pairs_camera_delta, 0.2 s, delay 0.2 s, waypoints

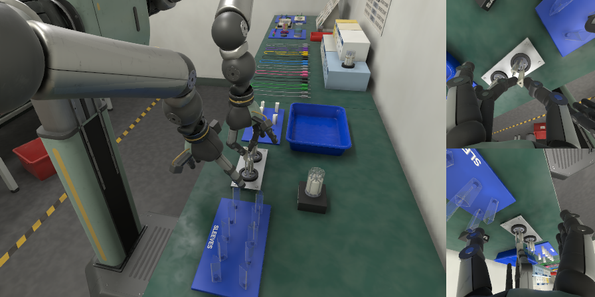R -15 54 726, 27 59 76, -75 -37 55, 126, tips 0 -75 145, 23 74 147, 0 74 147, -23 74 147. L 63 -1 780, 12 78 62, -83 42 -37, 7, tips 0 13 144, 23 -83 143, 0 -12 146, -23 -77 145. Base. Camera 568, -3 -81 -58

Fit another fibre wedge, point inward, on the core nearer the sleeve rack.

R: position x=+1 y=-1 z=+0 rotation rx=-0.7 ry=+0.4 rz=+0.5 index index_x=+0 index_y=+0 index_z=+0 middle middle_x=+0 middle_y=+0 middle_z=+0 ring ring_x=+0 ring_y=+0 ring_z=+0 | L: position x=+1 y=+9 z=+5 rotation rx=+0.3 ry=+0.2 rz=-0.1 grip=-7 thumb thumb_x=+0 thumb_y=-4 thumb_z=-1 index index_x=+0 index_y=+0 index_z=+0 middle middle_x=+0 middle_y=+7 middle_z=-3 ring ring_x=+0 ring_y=+0 ring_z=+0 | base forward=+0 left=+0 turn_left=+0.0
